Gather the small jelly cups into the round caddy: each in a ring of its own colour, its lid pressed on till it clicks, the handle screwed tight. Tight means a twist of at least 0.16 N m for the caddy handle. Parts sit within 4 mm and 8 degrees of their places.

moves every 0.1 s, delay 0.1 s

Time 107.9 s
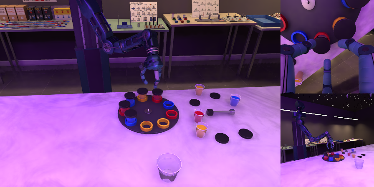C533 R514637490501600500472501596065t500458653i535520653m465520653e455606540

R447500500500508500500
R447501500500508500500
R448501499500509501500
R448501499500510501500
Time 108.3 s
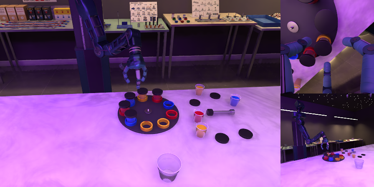C533 R491636490501600500483500599075t500454653i540523653m460523653e442612545

R448501499500511501500
R448500499501512501500
R448500499500513501500
R448500499500513501500
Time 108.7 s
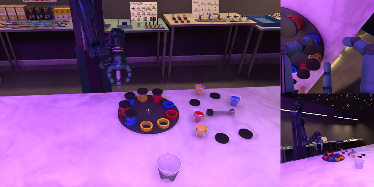C533 R471636489501600500498500600075t500454653i540523653m460523653e433614549

R448500499500514501500
R448500499500516501500
R448500499500517501500
R448500499500517501500
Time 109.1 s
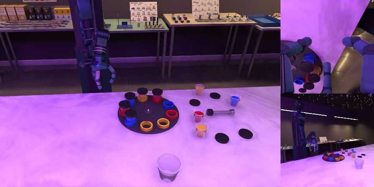C533 R446636489501600500523500597075t500454653i540523653m460523653e424616555

R449500499500517501500
R450501499500517501500
R455500499500516501500
R461500499500514501500
